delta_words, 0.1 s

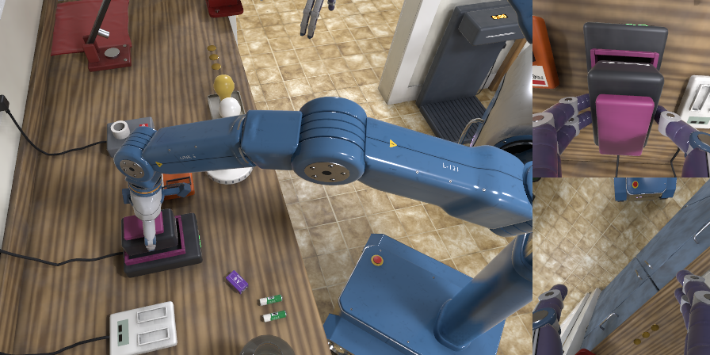R 153 647 1016, 0 100 0, -53 0 -85, 126, tips 0 -75 146, 12 74 147, -12 74 147. L -243 753 416, -17 99 -4, 23 0 -97, 68, tips 0 45 146, 12 -40 147, -12 -40 147. Camera 1760, 0 81 59, 100 -1 0

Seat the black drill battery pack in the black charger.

R right 1 tipaway 0 L right 2 down 9 away 1 tipleft 1 close 15t500475495i500521496m500521496
